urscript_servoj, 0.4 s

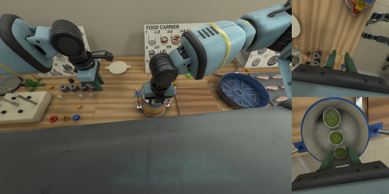R joints 124 25 -113 124 92 -69 99, 348 -77 147, 0 0 -100, -3 -100 0, 46. L joints 114 43 -93 115 93 -88 -18, 432 173 202, 0 -1 -100, -100 0 0, 27. Torso joints 461. Base. Head -6 60. Camera 145 -7 561, 49 -5 -87, -10 -99 0
servoj([2.1558, 0.4282, -1.9656, 2.1646, 1.5975, -1.2102, 1.7213]) # right
rq_move(149) # right
servoj([1.9857, 0.7505, -1.6245, 2.0060, 1.6194, -1.5379, -0.3194]) # left
rq_move(191) # left
set_torso([0.461])
set_base([0.000, 0.000, 0.0000])
set_head([-0.1010, 1.0506])

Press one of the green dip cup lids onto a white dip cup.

servoj([2.2624, 0.4718, -1.8623, 2.1777, 1.7399, -1.2996, 1.6741]) # right
rq_move(140) # right
servoj([2.0097, 0.7536, -1.6125, 2.0142, 1.6318, -1.5512, -0.3136]) # left
set_torso([0.455])
set_head([-0.0990, 1.0500])
